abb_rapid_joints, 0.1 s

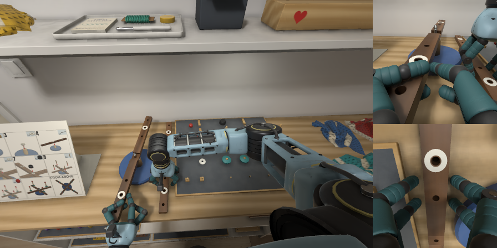R joints 57 29 -83 99 60 -85 2, 413 -68 15, 0 0 -100, 38 92 0, 40, tips 18 -29 131, 19 28 131, -19 28 131, -19 -28 131. L joints -44 3 -18 116 -19 14 98, 375 70 72, 94 -34 -4, -34 -94 1, 0, tips 1 -1 132, 19 -13 105, -19 -13 106, -19 13 105. Torso joints 723. Base. Head -24 46. Camera 125 -33 625, 64 -28 -72, -41 -91 0
T_ROB_R: MoveAbsJ [56.6,28.8,-82.9,99.0,59.9,-85.1,2.2], vmax, fine, tool0;
T_ROB_R: g_MoveTo 40.3;
T_ROB_R: Set_thumb [18.5,-28.6,130.6];
T_ROB_R: Set_index [18.6,27.9,131.2];
T_ROB_R: Set_middle [-18.6,28.3,130.8];
T_ROB_R: Set_ring [-18.6,-28.4,131.1];
T_ROB_L: MoveAbsJ [-43.8,2.7,-18.1,115.9,-19.1,14.3,98.1], vmax, fine, tool0;
T_ROB_L: g_MoveTo 0.0;
T_ROB_L: Set_thumb [1.5,-0.8,131.8];
T_ROB_L: Set_index [18.6,-12.9,105.1];
T_ROB_L: Set_middle [-18.6,-13.2,105.8];
T_ROB_L: Set_ring [-18.6,12.7,105.4];
Set_torso [723.5];
Set_base [0.0,0.0,0.0];
Set_head [-24.0,45.8];

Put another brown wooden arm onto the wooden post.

T_ROB_R: MoveAbsJ [56.6,28.8,-82.8,99.0,59.9,-85.1,2.2], vmax, fine, tool0;
T_ROB_R: g_MoveTo 32.3;
T_ROB_R: Set_thumb [18.5,-24.6,130.6];
T_ROB_R: Set_index [18.6,22.9,131.2];
T_ROB_R: Set_middle [-18.6,24.3,130.8];
T_ROB_R: Set_ring [-18.6,-23.5,131.1];
T_ROB_L: MoveAbsJ [-43.8,2.5,-18.0,116.0,-19.1,14.2,98.0], vmax, fine, tool0;
T_ROB_L: g_MoveTo 0.1;
T_ROB_L: Set_thumb [0.4,-2.8,131.9];
T_ROB_L: Set_index [18.6,-12.8,105.0];
T_ROB_L: Set_middle [-18.6,-12.1,104.8];
T_ROB_L: Set_ring [-18.6,13.1,105.6];
